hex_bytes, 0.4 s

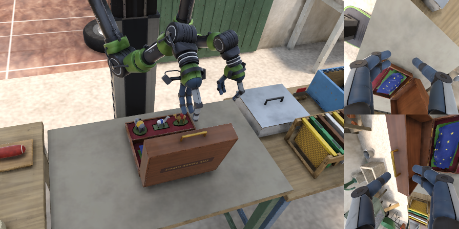R 112 614 622, 13 91 -38, -29 40 87, 45, tips 0 -31 146, 12 31 147, -12 30 147. L 316 796 935, 1 100 -5, 73 -4 -69, 44, tips 0 31 145, 12 -30 146, -12 -30 146. Base. Camera 985, 6 71 70, 100 -9 0

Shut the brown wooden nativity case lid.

7FB7A08848118097FDA5C8008008008008008008008008008667D87FB8037F37BEA5C800800800800800800800800800800800800
